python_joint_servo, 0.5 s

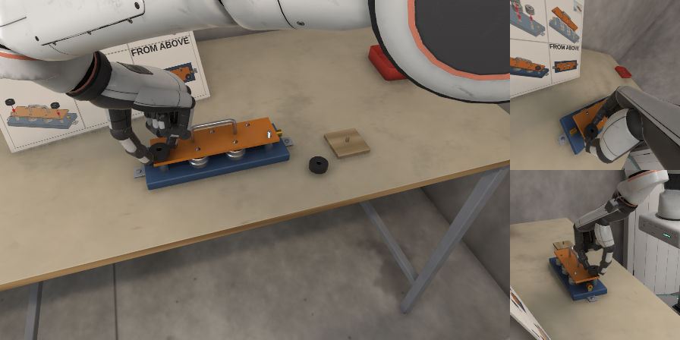R joints -42 45 67 -66 98 86, 640 342 77, 0 0 -100, 43 -90 0, 16, tips 21 41 176, 21 93 178, 10 64 89, -14 61 79, -31 59 72. Torso joints 465. Camera 139 359 507, 65 -25 -72, -36 -93 0
arm.servo_j([-0.733, 0.789, 1.167, -1.147, 1.709, 1.505])
arm.gripper.move(0.016)
arm.move_thumb(0.021, 0.041, 0.176)
arm.move_index(0.021, 0.093, 0.178)
arm.move_middle(0.010, 0.064, 0.089)
arm.move_ring(-0.014, 0.061, 0.079)
arm.move_little(-0.031, 0.059, 0.072)
torso.move(0.465)

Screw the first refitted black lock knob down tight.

arm.servo_j([-0.716, 0.937, 0.910, -1.218, 2.047, 1.514])
arm.gripper.move(0.001)
arm.move_thumb(0.022, 0.050, 0.174)
arm.move_index(0.023, 0.083, 0.176)
arm.move_ring(-0.014, 0.062, 0.079)
arm.move_little(-0.030, 0.059, 0.073)
